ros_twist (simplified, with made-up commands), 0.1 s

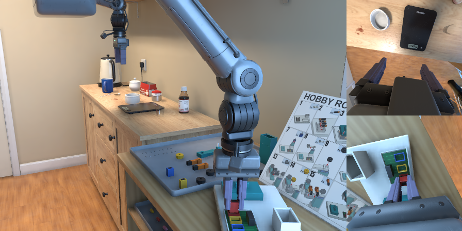R 264 -647 60, 0 0 -100, -90 44 0, 19. L 319 473 283, 0 0 -100, 0 -100 0, 94. Base. Camera -132 -1178 441, 40 88 -26, 91 -42 0

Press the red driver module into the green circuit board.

right_twist: {linear: {x: 0.000, y: -0.001, z: -0.027}, angular: {x: 0.00, y: 0.00, z: 0.00}}
right_gripper: {position: 0.000}
left_twist: {linear: {x: 0.000, y: 0.000, z: 0.000}, angular: {x: 0.00, y: 0.00, z: 0.00}}
left_gripper: {position: 0.094}
cmd_vel: {linear: {x: 0.000, y: 0.000}, angular: {z: 0.00}}
